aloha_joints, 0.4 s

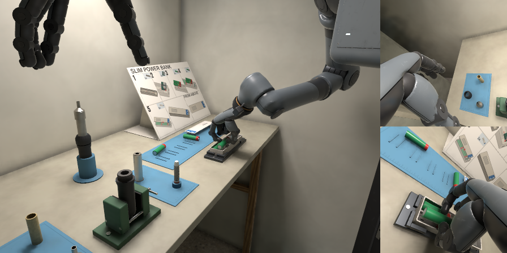R joints -36 29 -24 129 -25 -83 78, 299 -326 842, -11 -5 -99, 62 -79 -3, 4, tips 17 32 107, 25 60 109, 6 45 64, -13 42 57. L joints 78 57 -60 97 -118 78 -123, 602 72 1142, 0 0 -100, -100 0 0, 96, tips 17 13 122, 29 -106 123, 6 -107 125, -18 -107 121. Torso joints 741. Base. Camera 529 403 1159, -14 -93 -33, -99 15 1
[1.359, 0.992, -1.049, 1.693, -2.054, 1.360, -2.144, 1.00, 0.017, 0.013, 0.122, 0.029, -0.106, 0.123, 0.006, -0.107, 0.125, -0.018, -0.107, 0.121, -0.629, 0.502, -0.412, 2.256, -0.444, -1.454, 1.368, 0.04, 0.017, 0.032, 0.107, 0.025, 0.060, 0.109, 0.006, 0.045, 0.064, -0.013, 0.042, 0.057, 0.741, 0.000, 0.000, 0.000]

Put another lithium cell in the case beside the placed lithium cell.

[1.359, 0.993, -1.049, 1.694, -2.054, 1.360, -2.143, 1.00, 0.017, 0.013, 0.122, 0.029, -0.106, 0.123, 0.006, -0.107, 0.125, -0.018, -0.107, 0.121, -0.607, 0.505, -0.423, 2.228, -0.438, -1.467, 1.345, 0.00, 0.019, 0.039, 0.104, 0.025, 0.053, 0.105, 0.006, 0.044, 0.064, -0.013, 0.042, 0.056, 0.741, 0.000, 0.000, 0.000]
